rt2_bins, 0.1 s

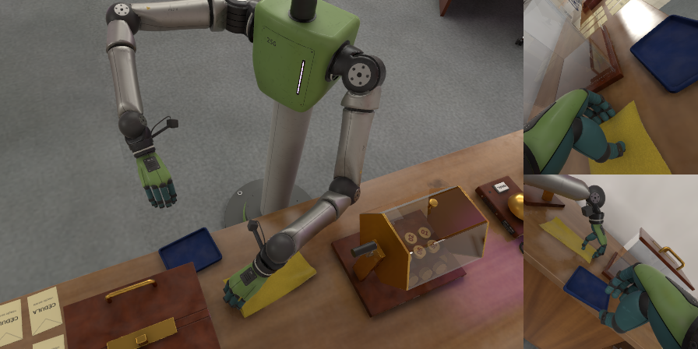R 595 -51 151, 11 22 -97, 38 89 25, 28, tips 15 25 124, 21 69 125, 4 69 125, -13 68 122, -28 71 109. L 646 254 15, 0 1 -100, -93 37 1, 45, tips 15 -15 125, 21 -75 126, 4 -75 125, -13 -75 122, -28 -76 109. Camera 928 447 1094, -49 -29 -82, -59 81 6

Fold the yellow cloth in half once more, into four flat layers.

0 128 128 128 128 128 128 179 128 128 128 128 128 128 128 128 128 128 128 128 128 128 128 127 128 128 128 128 128 161 128 127 128 128 130 128 128 129 128 128 129 128 128 129 128
